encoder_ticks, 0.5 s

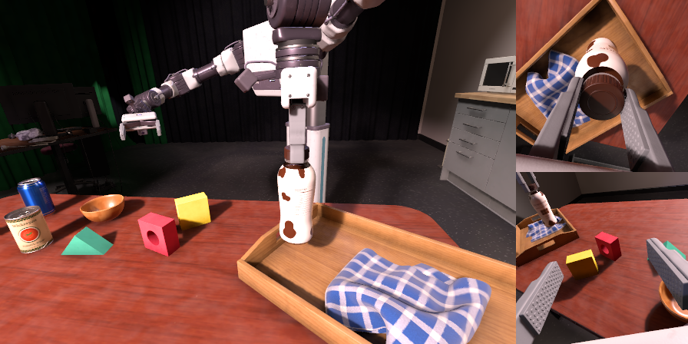R joints 66 45 -84 86 -15 32 -119, 596 -46 238, 20 95 -23, 98 -21 0, 95. L joints 127 66 -132 89 -82 14 -113, 447 511 249, 1 0 -100, -66 -75 -1, 40. Torso joints 731. Camera 719 794 373, -52 -77 -35, -82 58 -5
2794,2557,1095,3029,1879,2410,689,95,3488,2802,547,3057,1113,2204,764,40,731

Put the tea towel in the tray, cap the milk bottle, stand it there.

2793,2558,1096,3031,1880,2410,689,95,3401,2811,508,3053,1230,2172,773,31,731
